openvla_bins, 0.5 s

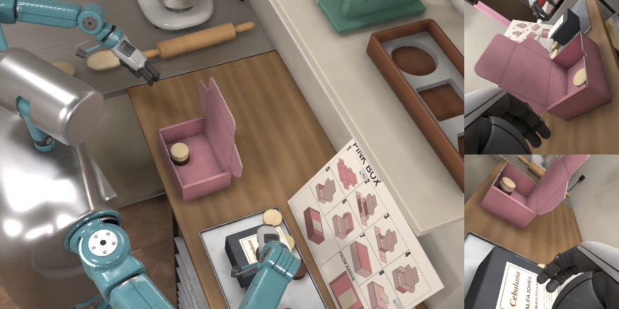R 73 243 1419, -5 55 83, 4 -83 55, 69, tips 15 5 125, 22 89 126, 4 89 126. L -251 -220 1686, 23 44 87, -81 -41 42, 36, tips 15 -21 124, 21 -72 125, 4 -72 125. Base. Camera 2353, 6 -55 -83

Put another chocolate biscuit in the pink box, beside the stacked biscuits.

170 203 113 128 126 124 184 128 128 128 128 128 128 128 128 128 128 128 128 128 128 128 97 128 128 128 128 128 128 128 128 128 128 128 128
